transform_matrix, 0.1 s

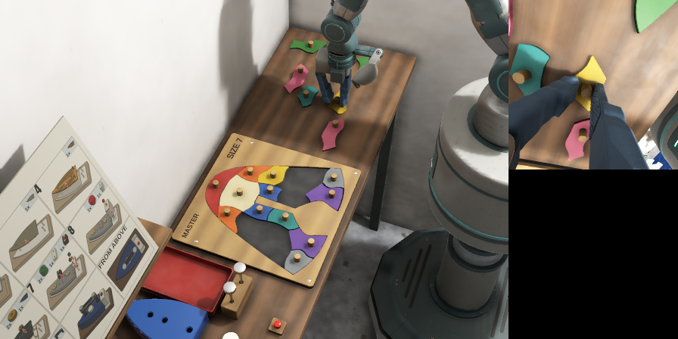R 431 -40 21, -5 -1 -100, -100 -8 5, 22. Camera 76 1197 1336, 28 -56 -78, -92 -39 -5
matrix: 0.078 -0.996 -0.051 0.431 -0.997 -0.078 -0.008 -0.040 0.004 0.051 -0.999 0.021; gripper: 0.022

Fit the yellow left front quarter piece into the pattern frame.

matrix: 0.078 -0.996 -0.050 0.431 -0.997 -0.078 -0.008 -0.041 0.004 0.050 -0.999 0.019
